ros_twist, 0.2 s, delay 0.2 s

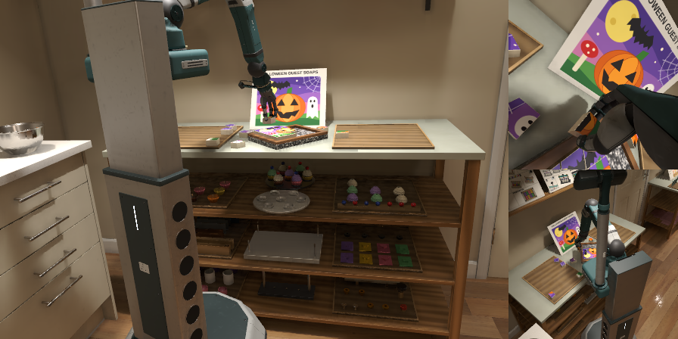R 607 1 82, -12 -9 -99, 99 10 -13, 37, tips 15 20 124, 21 73 125, 4 72 125. Base. Camera -831 -954 402, 77 56 -31, 57 -82 -6

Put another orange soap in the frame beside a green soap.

twist: {linear: {x: -0.099, y: -0.273, z: -0.001}, angular: {x: 0.02, y: -0.03, z: -0.62}}
gripper: {position: 0.023}
thumb: {thumb_x: 0.000, thumb_y: 0.000, thumb_z: 0.000}
index: {index_x: 0.000, index_y: 0.000, index_z: 0.000}
middle: {middle_x: 0.000, middle_y: 0.000, middle_z: 0.000}
cmd_vel: {linear: {x: 0.000, y: 0.000}, angular: {z: 0.00}}
